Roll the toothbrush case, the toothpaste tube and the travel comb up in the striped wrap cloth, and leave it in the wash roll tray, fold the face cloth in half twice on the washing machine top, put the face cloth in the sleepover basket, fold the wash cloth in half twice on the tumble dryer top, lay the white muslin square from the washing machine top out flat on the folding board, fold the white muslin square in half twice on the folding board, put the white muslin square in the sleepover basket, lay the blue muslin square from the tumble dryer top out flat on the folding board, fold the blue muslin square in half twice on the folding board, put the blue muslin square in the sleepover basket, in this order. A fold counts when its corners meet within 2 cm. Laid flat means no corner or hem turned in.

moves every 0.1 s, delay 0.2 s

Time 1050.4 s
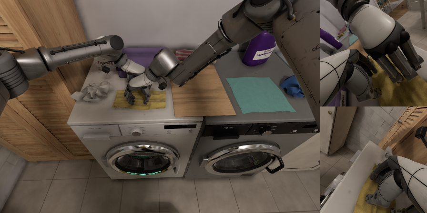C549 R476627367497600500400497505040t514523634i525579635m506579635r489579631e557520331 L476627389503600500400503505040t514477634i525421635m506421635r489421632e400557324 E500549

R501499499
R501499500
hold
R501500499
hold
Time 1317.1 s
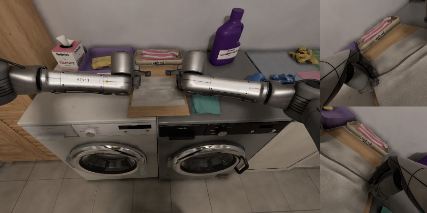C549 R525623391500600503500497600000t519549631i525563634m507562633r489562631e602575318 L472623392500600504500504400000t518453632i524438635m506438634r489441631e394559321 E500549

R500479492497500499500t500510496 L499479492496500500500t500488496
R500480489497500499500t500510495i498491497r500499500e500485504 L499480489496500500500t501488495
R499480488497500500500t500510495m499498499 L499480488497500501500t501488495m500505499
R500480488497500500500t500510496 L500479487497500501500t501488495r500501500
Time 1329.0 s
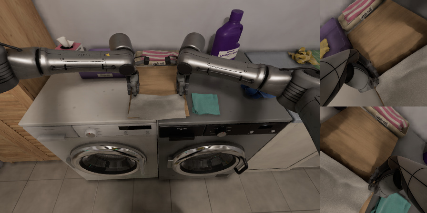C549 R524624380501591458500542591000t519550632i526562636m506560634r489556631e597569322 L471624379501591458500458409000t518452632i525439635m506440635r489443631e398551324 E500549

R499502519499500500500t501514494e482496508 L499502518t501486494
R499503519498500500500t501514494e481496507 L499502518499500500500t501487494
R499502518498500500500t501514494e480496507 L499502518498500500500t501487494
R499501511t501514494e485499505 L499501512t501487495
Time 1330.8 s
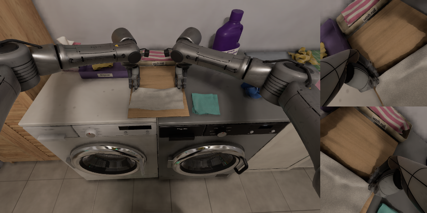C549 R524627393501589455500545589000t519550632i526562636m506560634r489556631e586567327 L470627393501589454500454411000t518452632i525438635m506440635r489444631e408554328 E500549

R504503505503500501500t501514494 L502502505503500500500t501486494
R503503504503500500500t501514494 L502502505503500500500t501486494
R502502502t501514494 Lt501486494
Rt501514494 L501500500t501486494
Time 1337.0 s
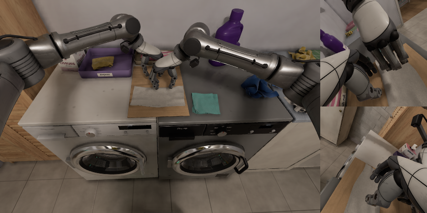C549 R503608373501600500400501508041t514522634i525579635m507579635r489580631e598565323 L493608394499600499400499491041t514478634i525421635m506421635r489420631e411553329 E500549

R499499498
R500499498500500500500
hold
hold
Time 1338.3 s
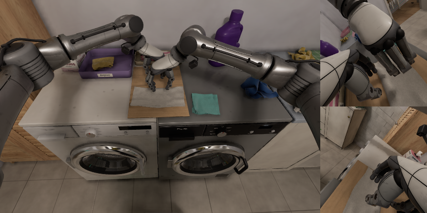C549 R500611372499600500400499500041t514522634i525579635m507579635r489580631e596566324 L496611394500600500400500500041t514478634i525421635m506421635r489420631e415556330 E500549

R496518498501502499500 L505517497500502501500
R496518498500502500500 L505518497501502501500
R496518499500502500500 L503518498
R497519499 L502518498
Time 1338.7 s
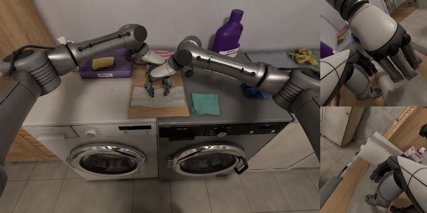C549 R498620372500600500400500503041t514522634i525579635m507579635r489580631e595571323 L498619394499600499400499503041t514478634i525421635m506421635r489420631e417560330 E500549

R498519499 L501518498500500499500
R498517499501500501500 L500517498
R499510499 L500510499
hold
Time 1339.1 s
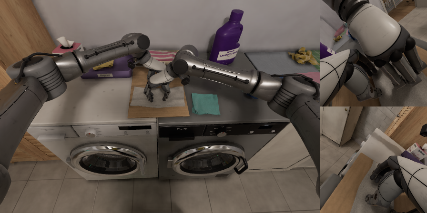C549 R497628372500600500400500505041t514522634i525579635m507579635r489580631e593576322 L499627393499600500400499504041t514478634i525421635m506421635r489420631e419565329 E500549

hold
hold
hold
hold
hold
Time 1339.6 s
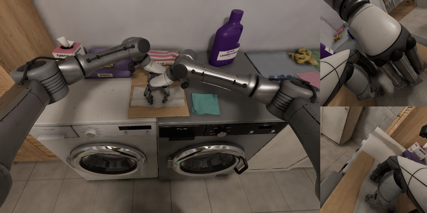C549 R497631372499600501400499505041t514522634i525579635m507579635r489580631e593578321 L499630393500600500400500504041t514478634i525421635m506421635r489420631e420567329 E500549

L500498498
hold
L500499498
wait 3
R500501499 L500500499
R500503499 L500502499
R499504499 L500503498
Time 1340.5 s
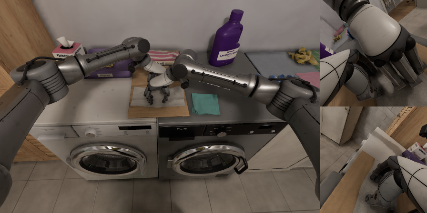C549 R497631372499600501400499505041t514522634i525579635m507579635r489580631e593578321 L499630393500600500400500504041t514478634i525421635m506421635r489420631e420567329 E500549

R500504499 L500504498
R500504499 L499504499
L499504500
Ri500501500
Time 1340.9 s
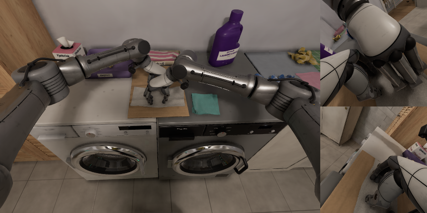C549 R497631372499600501400499505041t514522634i525579635m507579635r489580631e593578322 L499631393500600500400500504041t514478634i525421635m506421635r489420631e420568329 E500549

Rm500501500
R500503499 Li500499501m500499501
Ri501501501
Rm499501501 L499503499
Rt500501500i501502501
hold
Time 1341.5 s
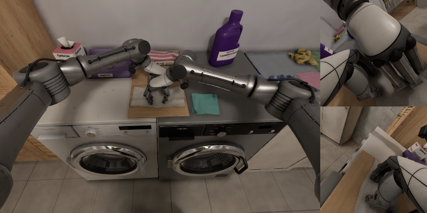C549 R497631373500600501400499505041t514522634i525579635m507579635r489580631e592578322 L499631394500600500400500504041t514478634i525421635m506421635r489420631e420568330 E500549

Li501498500
Rm501500500 Lt500500499m500498500
Ri500503500
L499503499500500499500i500498500
hold
Rt500502500 Lt500500501
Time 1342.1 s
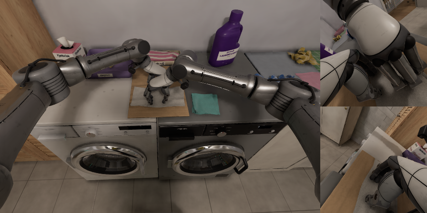C549 R497631373499600501400499505042t514522634i525579636m507580636r489580631e593578322 L499631394500600500400500504041t514478634i525421635m506421635r489420631e420568330 E500549

Lr500501500
Lt500496500i500502500m500501500r500504500
Lt500493499i500505500m500503500r500506500
R500502499 Lt500494499
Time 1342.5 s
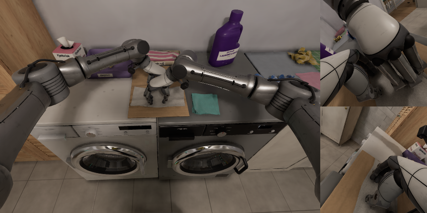C549 R497631373499600501400499505042t514522634i525579635m507580635r489580631e593578322 L499631394501600500400501504041t514478634i525420635m506420635r489420631e420569329 E500549

Rm499500499 Lt500496500r500503500
Lm500501500r500502500
Lt499501500m500501500r500502500
Rm500500501 Lr500502500
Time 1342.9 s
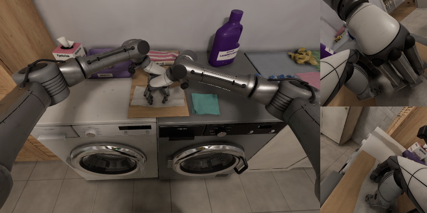C549 R497631373499600501400499505041t514522634i525580635m506580635r489580631e593578322 L499631394502600500400502504033t515473633i525423635m506423635r489426631e420569329 E500549

Rt500501500 Lm500501500r500502500
hold
R500503499500500499500 Lt500502501
L498503499
Rm501500500
Ri500501501
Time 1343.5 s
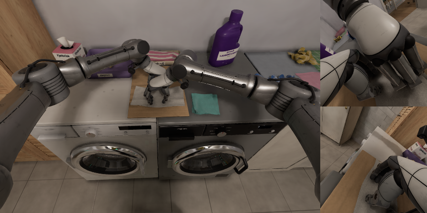C549 R497631373500600501400500505041t514523634i525580635m506580635r489580631e592578322 L499632394502600500400502504033t515473633i525424635m506424635r489429631e420569329 E500549

hold
Rt500499500i500501500
R500504499
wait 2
Rt500501500i500499500m499499500r500499500
Rt500503500r500496500 Li499500500r500498500
R500503499500500500500t501509499i500496500m500498500r500495500 Li499500500r500496500
R500503499500500501500t501516497i499492499m500496499r500496500 L498504499500500499500i500499500r500495500
R501504499t502520495i499489498m500494498r500497500 Lt500501500i500501500m500501500r500498500
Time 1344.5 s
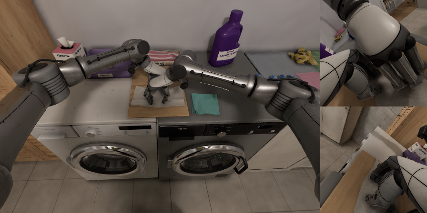C549 R497631373500600501400500505040t514522634i525579635m506579635r489578631e592578322 L499632394502600500400501504032t515472634i525424635m506424635r489429631e420569329 E500549

Rt501516496i499490498m500494499r500496500 Lt500498500r500502500
R501503499500500501500t500509498i500492499m500495500r500496500 L499503499t500493499i500505499m500502499r500504500
Rt499504499m500496500r500496500 L499503499500500499500t501487497i500508498m500503499
Rt498500500m500497500r500496500 Lt501482496i499510498m500505499r500502500
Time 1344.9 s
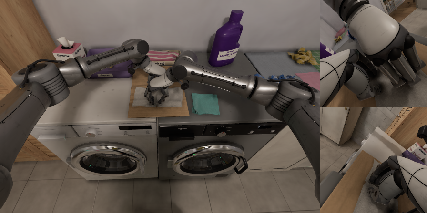C549 R497632373498600501400498505013t517542630i524569633m506573634r489573631e593579322 L499632394502600500400502504031t515472633i525424635m506425635r489426631e420569329 E500549

Rt498497502i500499501r500496500 Lt501486496r500502500
Rt498494503i500501501m500500501 Lt499494498m500503500r500503500
Rt498494502i500502501r500497500 Lt498501501m500502501r500504500
Rt498495502m500500501 Lt498505502i501499501m500501501
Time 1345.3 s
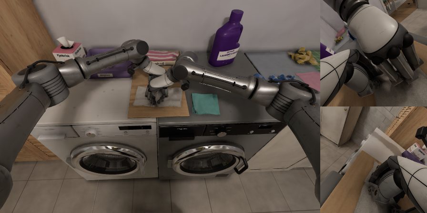C549 R496632372497600501400497505008t518543630i524566634m506568634r489568631e593579321 L499632393503600500400503505008t518456630i524434633m506429634r489429631e419569329 E500549

Rt499494502r500498500 Lt498506502i501498501m500500501r500502500
Ri501502501 Lt498505502m500500501r500502500
Lt499504502i500498501
Rt499494502 Lt499504502i500498501
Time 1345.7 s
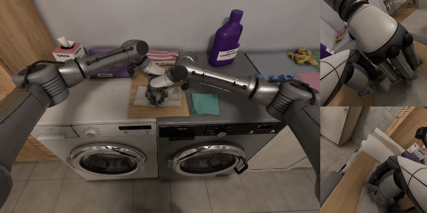C549 R496632372497600501400497505011t517540632i524566634m506568635r489565631e593579321 L499632394504600500400503505011t517460632i524434634m506431634r489433631e419569329 E500549

Rr500499500 Lr500501500
Lr500501500
Lt499505501r500501500
R501504499500500500500i500502501r500501500 L499503499499500499500r500499500
R501503499500500501500t499494502i500501501r500505500 Lt499506502r500496500
Rt499493502 L498503499500500498500t499503501r500498500
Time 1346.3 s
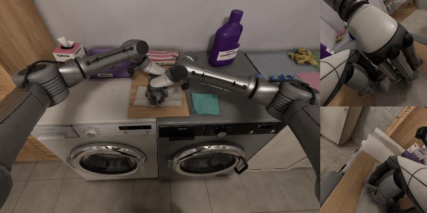C549 R496632373497600501400497505012t517539633i525567635m506568635r489563631e593579321 L499632394504600500400504505013t517461633i524432635m506431635r489436631e419569329 E500549

R501504499500500501500t499495502r500501500 L498504499500500498500t500498500i500501500m500501500r500501500
R501504499500500502500t499497501i500499500r500498500 L498504499500500498500t500492497i500505498m500503499
Rt500504499i500496499m500498500r500495500 L499503499500500498500t501486495i499509497m500505498r500502500
Rt501510497i499493498m500497499 Lt501487496
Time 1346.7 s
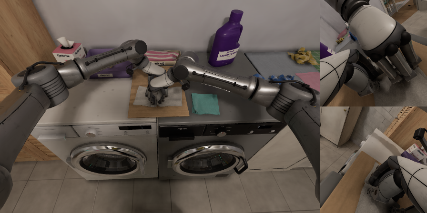C549 R497631373495600501400495505013t517538633i525567635m506568635r489567631e594579321 L499632394506600500400506505011t517460633i524433635m506431635r489434631e419570329 E500549

R501504499t501510497i499493498m500497499 Lt500491497
Rt500506498i500496499r500499500 Lt499494498r500501500
Rt499503499i500497499r500499500 Lt499495498i500504499m500502500
Rt499503499 Lt499495498i500505499r500501500
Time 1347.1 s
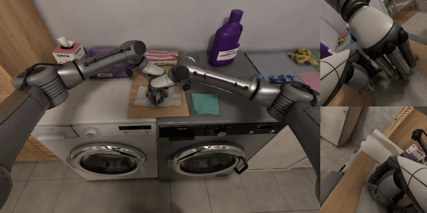C549 R497632373494600501400494505004t518544632i524563634m506566634r489563631e594580321 L499632393508600500400508505001t518452630i524436633m506435633r489435631e418571328 E500549

Rt500509497i499494498m500497499 L500502499500500500500t500493498i499506499r500501500
Rt500511496i499492498r500499500 L500503499t500492497m500503499r500501500
Rt500511496m500497499 Lt500491497i499506498r500501500
R500504499t500511496i499492497m500497499 Lt500491496i500507498m500503499r500501500
Rt500511496i499492497r500499500 Lt500491496r500501500
Rt500512495m500497499 Lt500491496
Rt500512495 Lt500491496
Rt500511495 Lt500491496m500503499
Rt500511496 Lt500491497
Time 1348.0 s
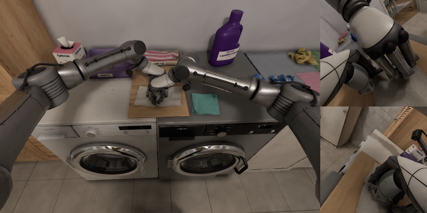C549 R497632373494600501400494505001t518546632i524562634m507564634r489561631e594580321 L499632394508600500400508504000t518453631i525438634m507436634r489438631e418571328 E500549

Rt500511496 Lt500491497
R501502498t500512496 L499502499t500490496r500501500
R500494498499501498500t500512495m500496499r500499500 L499493499500501502500t500490496i499507498m500504499
R499483499499502497500t500512495i499491497 L500481499500503505500t500490496
R499473499500502497500t500511495 L501472499501503506500t500490496
R499469498500501497500t500512496 L500470497501502505500t500490496i499508497r500501500
R499470497500499497500t500512496 L499470495500500504500t500489496
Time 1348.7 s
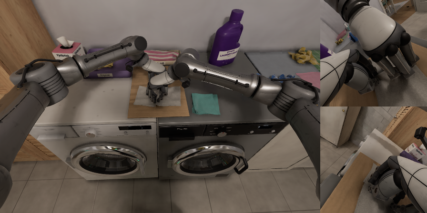C549 R497627372497600500400497507000t518546632i525562635m507563634r489560631e594578320 L499627393504600499400504507000t518453631i525438634m507436634r489439631e419568328 E500549

R499471496500497498500t501512495r500499500 L497471495500497502500t500489496
R500472495500494499500t501512495i498490497m499496499 L495472495500494501500t500489496e489482500
R499472494500493500500t501512495 L494472494500493500500t500489496m499504499
R499472493499493500500t501513495 L494471494500493500500t500489496
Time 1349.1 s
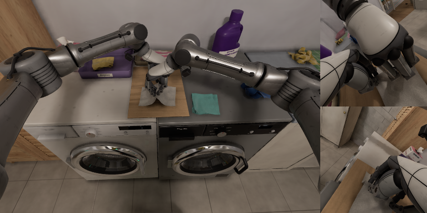C549 R497615371500600500400500504000t518546632i525562635m507563634r489559631e594571323 L498615392499600500400499505000t518453632i525438634m507436634r489440631e417561330 E500549

R499472493499492500500t501513494m500496498r500499500 L494473493500493500500t500489495m500505498
R499475493500491500500t501514494i499490496 L494476493499492500500t500489495r500501500
R499480493500491500500t501514494 L493480492499491500500t500489495i498509497
R499488492499489500500t501514495m500496499 L491487491500489500500t500489495
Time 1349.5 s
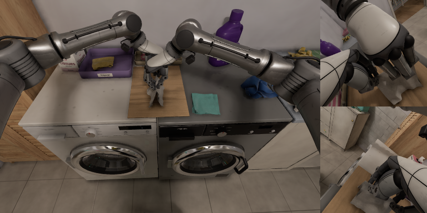C549 R496603369500600500400500493000t518546632i524561635m506562634r489558631e594564325 L495604390499600500400499494000t518452632i525438634m506437635r489440631e410553328 E500549

R499495491499487500500t501514495 L489495489500487500500t500489495
R498499491500486500500t501514495 L488500487500486500500t500488495
R498500491500486499500t501514494i498489496m500495498r500499500e489498504 L489500486500486499500t500488495
R499500491500486499500t501514494e489497504 L489499486500486499500t500488495
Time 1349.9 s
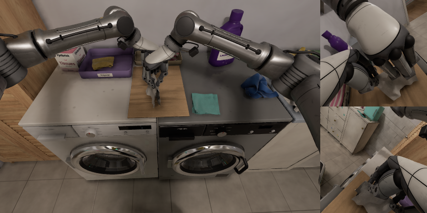C549 R496599366500600500403500476000t518546633i525561635m506563635r489558631e591561326 L491599386499600499403499477000t518453632i524438634m507437634r489441631e402550325 E500549

R499499490500486500500t501514494e489498504 L489499487500487500500t500488495
R499499490500486500500t501514494 L490499488500487500500t500488495
R499499491500486500500t501514494 L490500487500486500500t500488495e486496492
R500499491499486500500t501514494e491502502 L490500486499486500500t500488495e487497492
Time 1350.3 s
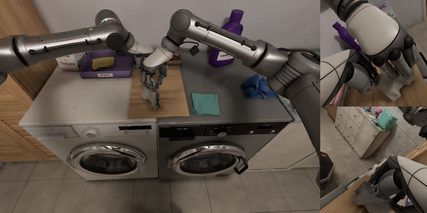C549 R495600362500600500410500456000t518546633i525562635m506562635r489557631e588561328 L486600382500600500409499458000t518453632i524438634m507437634r489441631e393549321 E500549

R500499491499486500500t501514494e488500503 L491499486499486501500t500488495
R499499491498486501500t501514494 L492499485499486502500t500488495
R499500491498486502500t501514494 L492500483498486502500t500488495
R499500491498487502500t501514494 L493500483497487502500t500488495
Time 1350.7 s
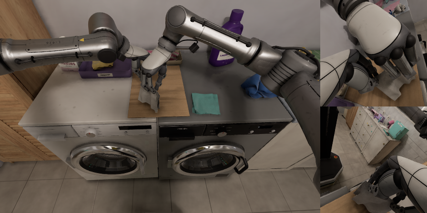C549 R495599359499600500421499438000t518546633i525562635m506562635r489557631e585561329 L482599376499600499420498440000t518453632i524438634m507437634r489441631e386547317 E500549

R499499491498487501500t501514494 L493499484498487502500t500488495
R500499491498486501500t501514494 L493499484498486502500t500488495
R499499491497486501500t501514494 L493499484498486502500t500488495
R499499491497486502500t501514494 L493499483498486502500t500488495
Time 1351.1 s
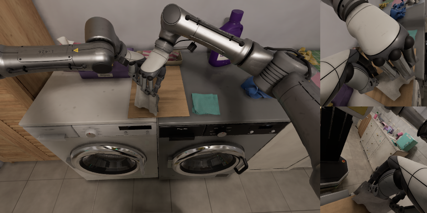C549 R494600355497600496435495424000t518546633i525562635m506562635r489557631e580562330 L478600370497600495434495425000t518453632i524438634m507437634r489441631e383547314 E500549

R499499491498486502500t501514494 L493500483497487502500t500488495
R500500492498487501500t501514494 L494500483497487502500t500488495
R501500492497487501500t501514494 L496500483497487502500t500488495
R501500492497486501500t501514494e487492503 L497501483496486502500t500488495
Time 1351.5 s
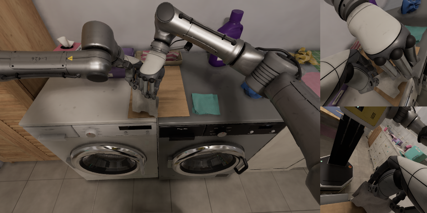C549 R494600352495600492452491413000t518546633i525562635m506562635r489557631e575563331 L475600363497600491451491413000t518453632i524438634m507437634r489441631e381547313 E500549

R501500492497486501500t501514494e488484504 L499501482496486502500t500488495
R502501492497486500500t501514494e486485504 L499500481497487502500t500488495
R501501491497487500500t501514494e486487503 L499500482497487501500t500488496
R501500491496487500500t501514494e485484503 L499500482496486501500t500488496
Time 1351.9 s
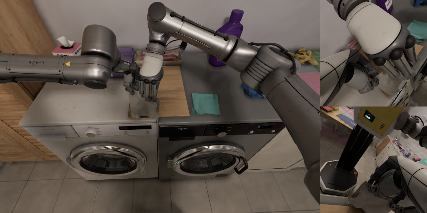C549 R494600349496599486471486405000t518546633i525562635m506563635r489557631e571559332 L474600355497599486470485406000t518453632i524438634m507437634r489441631e381547313 E500549

R501500492496486501500t501514494e483485503 L500501482496486501500t500488495
R501501492497486501500t501514494e484487502 L500501482496487502500t501488495m499505499
R501501492497487501500t501514494e486488501 L499500483496488502500t501488495r500501500
R502500494498492500500t501514494e489492501 L500500488498492501500t501488495
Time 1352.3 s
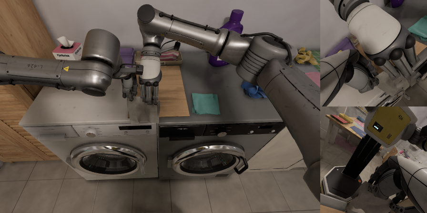C549 R494600345498598480491480402000t518546633i525562635m506563635r489557631e566553333 L473601348500598480490480402000t518452632i525437635m507437634r489441631e382547314 E500549

Rt501514494e494499500 Lt501488495i499510497m500504498
R501499499t501514494 Lt501488495
Rt501514494 L501499499t501488495
Rt501514494 Lt501487494m500504498
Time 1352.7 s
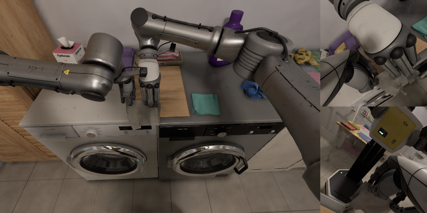C549 R494602344500598478500478402000t518546633i525562635m506563635r489557631e562551334 L473602344501598478499478402000t518452632i525438635m506438635r489442631e384547315 E500549

Rt501514494 Lt501487494
Rt501514494 Lt501487494
R502499498t501514494 L502499499t501487495
Rt501514494 Lt501487495
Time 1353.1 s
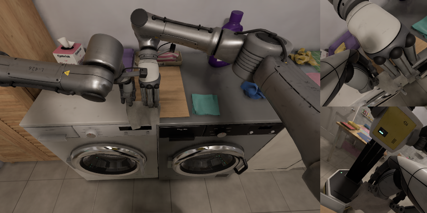C549 R494602344500598478500478402000t518546633i525562635m506563635r489557631e562551334 L472602344500597478499478403000t518453632i525438635m506438634r489442631e384547315 E500549

Rt501514494 L502499499t501487495
Rt501514494 Lt501487494i498510496r500501500
Rt501514494 Lt501487494
Rt501514494 Lt501487494
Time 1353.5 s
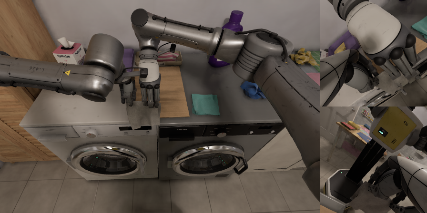C549 R494602344500598478500478402000t518546633i525562635m506563635r489557631e562551334 L473602344500597478499478403000t518452632i525438635m506438634r489442631e384547315 E500549

Rt501514494 Lt501487495
Rt501514494 Lt501487495
Rt501514494 Lt501487495
Rt501514494 Lt501487494
Rt501514494 Lt501487494
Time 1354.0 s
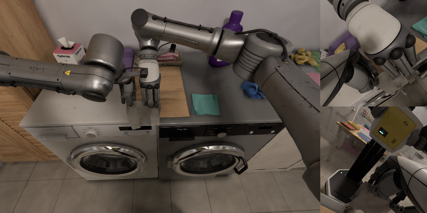C549 R494602344500598478500478402000t518546633i525562635m506563635r489557631e562551334 L473602344500597478499478403000t518453632i525438635m506438634r489443631e384547315 E500549

R501501498t501514494 L501501498499499500500t501487494
R501509494498500500500t501514494 L501508494498499500500t501487495
R501516491496500500500t501514494 L501516491497500500500t501487495
R501519490496500500500t501514494 L502519489496500500500t501487495
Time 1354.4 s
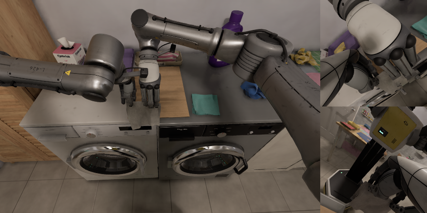C549 R494602343500598478500478402000t518546633i525562635m506563635r489557631e562551334 L473603344501597477500477403000t518453632i525438635m506438634r489443631e384547315 E500549

R501519490496500501500t501514494 L502519489496500501500t501487494
R501519490496499501500t501514494 L501518489496499501500t501487494
R502519491496499500500t501514494 L501518491496499500500t501487494
R501518495497500500500t501514494 L501517496497500500500t501487495
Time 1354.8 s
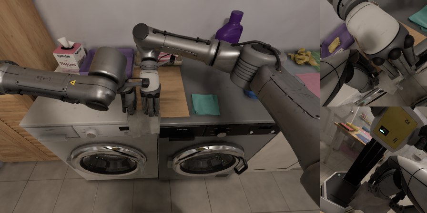C549 R494611339500596472500472404000t518546633i525562635m506563635r489557631e563558333 L473611339500596471500471404000t518453632i525438635m506438634r489443631e385552315 E500549

R501517501497501500500t501514494 L501516502497500500500t501487495
R501514509498500500500t501514494 L501513509t501487495
R501513514t501514494e482504501 L501511515499500500500t501487494
R501511517499500500500t501514494e479498501 L500511517499500500500t501487494
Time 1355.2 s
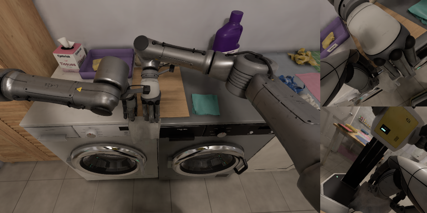C549 R495619339500594467500467406000t518546633i525562635m506563635r489557631e561564332 L473619339500594466501466406000t518453632i525438635m506438634r489443631e385557315 E500549

R500509515t501514494e477496501 L500509515t501487494
R501504508t501514494e486496500 L501504508t501487495
R501501501t501514494 L501501501t501487495
Rt501514494 Lt501487495
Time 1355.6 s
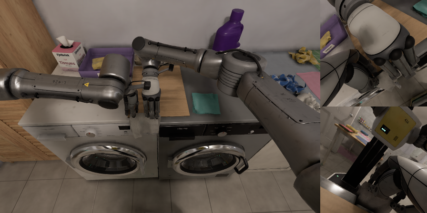C549 R494622345500594465501465406000t518546633i525562635m506563635r489557631e554562332 L473621345500594465501465406000t518453632i525438635m506438634r489443631e386558316 E500549

Rt501514494 Lt501487494
Rt501514494 Lt501487494
Rt501514494 Lt501487494
Rt501514494 Lt501487495 B506500500
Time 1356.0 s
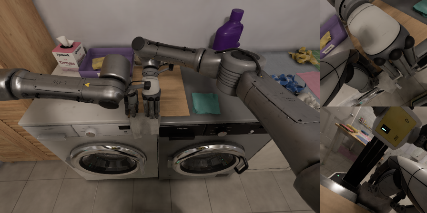C549 R495621346500594466501466406000t518546633i525562635m506563635r489557631e553562332 L473621346500594465501465406000t518453632i525438635m506438634r489443631e386558316 E500549

Rt501514494 Lt501487495 B516500500
Rt501514494 Lt501487495 B527500500
Rt501514494 Lt501487494 B535500500
Rt501514494 Lt501487494 B542500500
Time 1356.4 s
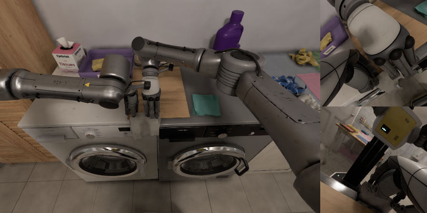C548 R495621347500594466501466406000t518546633i525562635m506563635r489557631e553562333 L473621347500594466501466406000t518453632i525438635m506438634r489443631e386559316 E500549

Rt501514494 Lt501487494 B545500500
Rt501514494 Lt501487495 B544501499
Rt501514494 Lt501487495 B541501499
Rt501514494 Lt501487495 B535500500
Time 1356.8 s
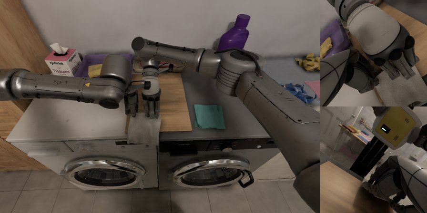C549 R495622346500594465501465406000t518546633i525562635m506563635r489557631e553562330 L473621346501594465501465406000t518453632i525438635m506438634r489443631e386558313 E500549

Rt501514494 Lt501487494 B526500500
Rt501514494 Lt501487494 B515500500
Rt501514494 Lt501487494
Rt501514494 Lt501487495
